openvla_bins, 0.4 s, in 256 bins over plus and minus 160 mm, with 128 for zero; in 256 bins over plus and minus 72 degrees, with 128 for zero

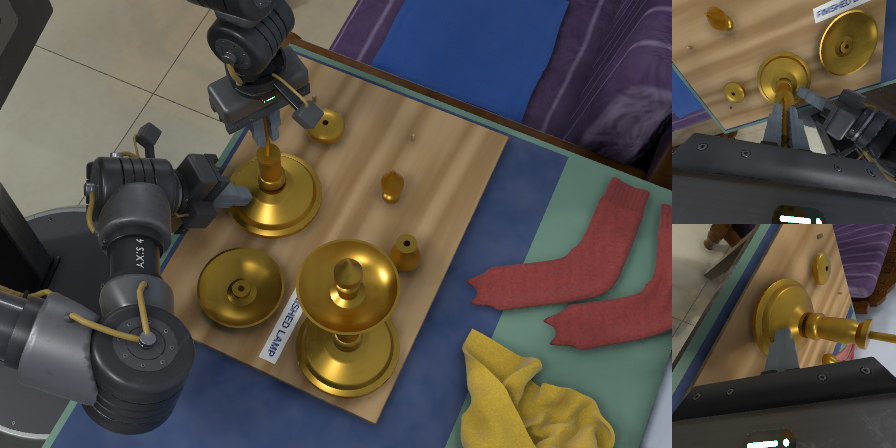R -131 -38 1309, 64 0 77, 61 -61 -51, 0. L -89 -115 1202, 1 44 90, -85 48 -23, 8. Camera 1983, -1 -45 -90

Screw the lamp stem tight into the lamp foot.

128 128 128 128 128 128 0 128 128 128 129 155 183 0
